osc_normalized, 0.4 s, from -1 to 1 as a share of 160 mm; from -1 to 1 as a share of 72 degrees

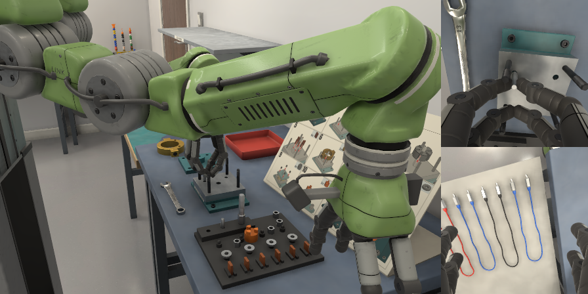R 480 -478 170, 0 0 -100, 0 100 0, 126, tips 18 -74 147, 18 74 147, -18 74 147, -18 -74 147. L 366 50 72, 2 -13 -99, 96 28 -2, 2, tips 18 8 146, 18 -10 147, -18 -5 145, -18 5 145. Base. Camera 283 -794 481, 13 92 -38, 99 -14 -1

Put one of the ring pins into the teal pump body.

[0.000, 0.000, 0.000, 0.000, 0.000, 0.000, -1.00, 0.000, 0.000, 0.000, 0.000, 0.000, 0.000, 0.000, 0.000, 0.000, 0.000, 0.000, 0.000, 0.002, -0.005, -0.063, 0.000, 0.000, 0.000, 1.00, 0.000, 0.000, 0.000, 0.000, 0.000, 0.000, 0.000, 0.000, 0.000, 0.000, 0.000, 0.000, 0.000, 0.000, 0.000]
